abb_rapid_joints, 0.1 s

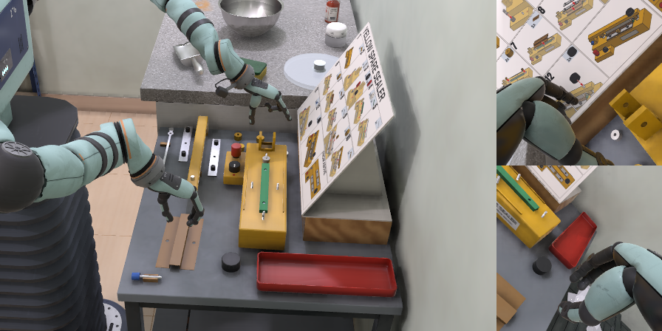R joints 71 69 -89 127 55 -77 115, 434 -206 953, 0 0 -100, 100 -2 0, 26, tips 12 20 104, 18 58 105, 3 58 105. L joints 65 53 -80 87 42 -52 91, 605 219 914, 18 -1 -98, -98 2 -18, 55, tips 13 6 104, 13 -86 105, 5 -37 62. Torso joints 322. Base. Camera 567 -1117 1769, -1 80 -60, 100 4 4
T_ROB_R: MoveAbsJ [70.9,69.1,-88.8,127.2,54.9,-77.2,115.0], vmax, fine, tool0;
T_ROB_R: g_MoveTo 25.7;
T_ROB_R: Set_thumb [12.1,20.0,104.2];
T_ROB_R: Set_index [18.2,58.3,105.2];
T_ROB_R: Set_middle [3.5,58.4,105.4];
T_ROB_L: MoveAbsJ [64.8,53.0,-80.3,86.7,42.1,-51.6,91.4], vmax, fine, tool0;
T_ROB_L: g_MoveTo 55.2;
T_ROB_L: Set_thumb [13.1,6.3,103.9];
T_ROB_L: Set_index [13.3,-86.3,104.7];
T_ROB_L: Set_middle [5.3,-36.7,62.1];
Set_torso [321.6];
Set_base [0.0,0.0,0.0];

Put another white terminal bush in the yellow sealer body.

T_ROB_R: Set_thumb [12.2,19.9,104.2];
T_ROB_R: Set_index [18.4,58.8,105.2];
T_ROB_R: Set_middle [3.5,58.5,105.4];
T_ROB_L: MoveAbsJ [62.3,52.4,-78.1,86.8,41.5,-53.9,97.5], vmax, fine, tool0;
T_ROB_L: g_MoveTo 36.4;
T_ROB_L: Set_thumb [12.1,-8.4,104.3];
T_ROB_L: Set_index [12.3,-74.0,105.2];
T_ROB_L: Set_middle [5.2,-36.7,62.0];
Set_base [0.1,-0.2,0.0];
